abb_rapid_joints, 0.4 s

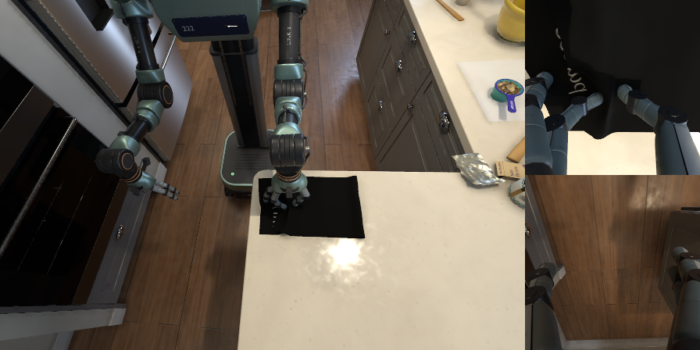R joints 24 0 81 0 -105 -90, 544 -238 828, 0 0 -100, 0 100 0, 126, tips 0 -75 146, 12 74 147, -12 74 147. L joints 36 0 83 -2 -111 -91, 603 251 935, 11 4 -99, -1 100 4, 43, tips 0 14 146, 12 -74 147, -12 -18 147. Torso joints 741. Camera 859 242 1586, -47 -11 -88, -6 99 -9
T_ROB_R: MoveAbsJ [24.3,0.0,80.9,-0.1,-105.2,-90.0], vmax, fine, tool0;
T_ROB_R: g_MoveTo 126.1;
T_ROB_R: Set_thumb [0.0,-74.9,145.6];
T_ROB_R: Set_index [11.5,73.6,146.7];
T_ROB_R: Set_middle [-11.5,73.6,146.7];
T_ROB_L: MoveAbsJ [35.5,0.5,82.6,-2.3,-111.4,-90.6], vmax, fine, tool0;
T_ROB_L: g_MoveTo 43.4;
T_ROB_L: Set_thumb [0.0,14.1,145.6];
T_ROB_L: Set_index [11.5,-74.2,146.5];
T_ROB_L: Set_middle [-11.5,-18.4,146.6];
Set_torso [740.6];

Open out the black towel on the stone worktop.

T_ROB_R: MoveAbsJ [24.4,0.0,80.9,0.0,-105.2,-90.0], vmax, fine, tool0;
T_ROB_L: MoveAbsJ [35.4,-0.4,82.3,-3.3,-111.1,-90.5], vmax, fine, tool0;
T_ROB_L: g_MoveTo 43.1;
T_ROB_L: Set_thumb [0.0,14.6,145.3];
T_ROB_L: Set_index [11.5,-72.8,146.9];
T_ROB_L: Set_middle [-11.5,-18.0,146.5];
